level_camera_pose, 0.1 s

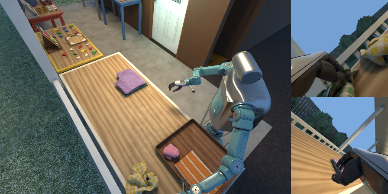R 275 988 906, -48 88 3, -88 -48 5, 24, tips 15 27 124, 21 66 125, 4 66 125. L 141 1115 79, -59 78 -21, 73 63 26, 0, tips 18 -38 125, 25 -47 125, 6 -48 126. Base. Camera 1970, 3 77 64, 100 -4 0
R569747477452588503412452505024t500500500i500500500m500500500 L535779270441578479573563526000t500500500i500500500m500500500 B500500500

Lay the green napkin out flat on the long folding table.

Rm501501500 L535777270t500478491i495512495m499509495
